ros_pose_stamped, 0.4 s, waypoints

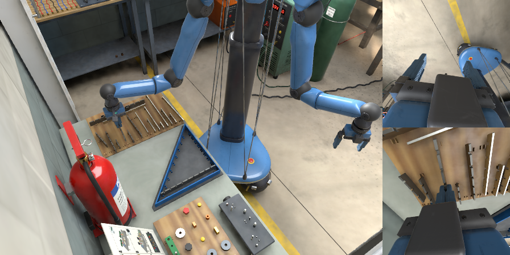R 346 -594 72, 0 0 -100, -60 80 0, 5. L 343 503 111, 0 0 -100, 0 -100 0, 94. Base. Camera 1222 -51 1154, -64 -12 -76, -17 99 -2
right_pose: {position: {x: 0.3458, y: -0.5938, z: 0.0716}, orientation: {x: 0.318, y: -0.948, z: 0.001, w: 0.002}}
right_gripper: {position: 0.0048}
left_pose: {position: {x: 0.3434, y: 0.5029, z: 0.1113}, orientation: {x: -1.000, y: 0.000, z: 0.000, w: 0.000}}
left_gripper: {position: 0.0940}
base: {forward: 0.0000, left: 0.0000, turn_left: 0.000}

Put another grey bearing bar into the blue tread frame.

right_pose: {position: {x: 0.3794, y: -0.4994, z: 0.0844}, orientation: {x: 0.498, y: -0.867, z: 0.003, w: 0.006}}
right_gripper: {position: 0.0000}
left_pose: {position: {x: 0.3436, y: 0.5031, z: 0.1113}, orientation: {x: -1.000, y: 0.000, z: 0.000, w: 0.000}}
